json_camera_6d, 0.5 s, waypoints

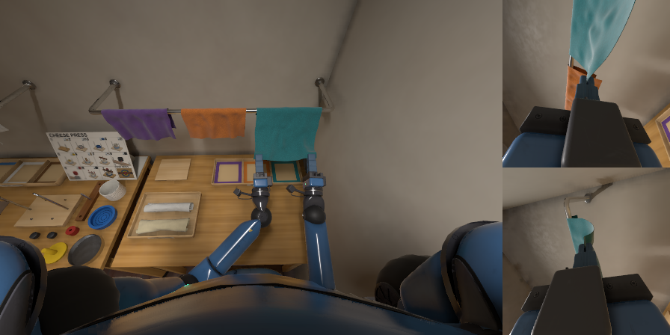R 238 -40 670, 5 -96 27, 2 28 96, 2. L 30 -37 666, -3 -96 27, 0 27 96, 2. Base. Camera 903, 0 -59 -80
{"right": {"position": [0.238, -0.040, 0.670], "rotation": [0.999, 0.044, -0.032, 0.019, 0.276, 0.961], "gripper": 0.002}, "left": {"position": [0.030, -0.037, 0.666], "rotation": [1.000, -0.027, 0.008, 0.000, 0.274, 0.962], "gripper": 0.002}, "base": [0.000, 0.000, 0.000]}

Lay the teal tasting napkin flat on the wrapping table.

{"right": {"position": [0.188, 0.069, 0.651], "rotation": [0.997, -0.061, 0.037, 0.014, 0.677, 0.736], "gripper": 0.001}, "left": {"position": [-0.020, 0.072, 0.647], "rotation": [1.000, -0.018, 0.009, 0.005, 0.677, 0.736], "gripper": 0.000}, "base": [0.000, 0.000, 0.000]}
